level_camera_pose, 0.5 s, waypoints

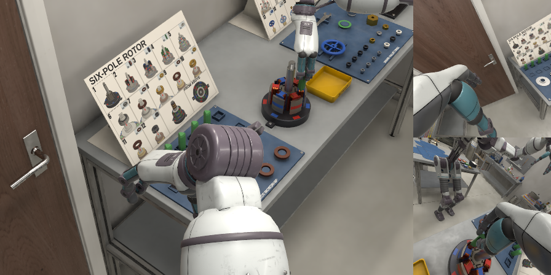R 292 1069 1315, 0 100 0, -15 0 -99, 6, tips 22 44 153, 34 72 155, 9 68 153. L -61 804 613, 0 100 0, 86 0 -51, 119, tips 21 14 152, 30 -130 154, 6 -130 154. Camera 1242, 0 72 70, 100 0 0
R573767579500600500485500401006t500500500i500500500m500500500 L485701403500600500586500449119t500500500i500500500m500500500

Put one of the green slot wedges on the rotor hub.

R573768578500600500485500401000t501509498i499493498m500498499
